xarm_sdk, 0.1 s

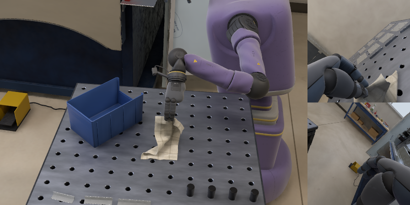R 412 37 1049, 0 0 -100, 100 0 0, 83, tips 17 -11 104, 26 92 107, 7 92 107. L 344 711 923, -1 27 -96, 12 -96 -27, 0, tips 17 -33 108, 26 -44 108, 7 -44 108. Camera 217 1809 1815, 13 -79 -60, -98 -18 2
right.set_servo_cartesian([412.2, 36.8, 1048.5, -179.9, 0.1, 90.0])
right.set_gripper_position(850)
right.move_thumb(16.7, -10.7, 104.2)
right.move_index(26.3, 91.7, 106.6)
right.move_middle(7.2, 91.7, 106.6)
left.set_servo_cartesian([344.4, 711.0, 922.9, -164.2, -1.1, 6.6])
left.set_gripper_position(0)
left.move_thumb(17.0, -32.6, 107.5)
left.move_index(26.3, -43.9, 108.2)
left.move_middle(7.2, -43.9, 108.2)

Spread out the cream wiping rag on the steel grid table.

right.set_servo_cartesian([412.0, 36.7, 1048.6, -179.9, 0.1, 90.0])
left.set_servo_cartesian([340.3, 685.4, 898.3, -161.8, -1.0, 4.6])
left.set_gripper_position(2)
left.move_thumb(17.8, -44.2, 104.4)
left.move_index(26.3, -36.4, 104.9)
left.move_middle(7.2, -37.4, 105.9)
